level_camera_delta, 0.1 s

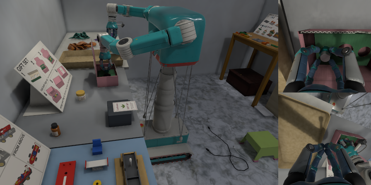R -197 391 1359, -4 98 -20, -27 -20 -94, 5, tips 0 -9 123, 9 0 123, 0 9 123, -9 0 124. L -223 546 1183, 1 100 2, 85 0 -53, 38, tips 0 26 123, 26 0 123, 0 -26 123, -26 0 123. Base. Camera 1365, 1 54 84, 100 -3 0

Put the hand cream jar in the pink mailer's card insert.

R500500500500500500499t500500500i500500500m500500500r500500500 L502479499500500500513t500509500i509500500m500491500r491500500 B500500500
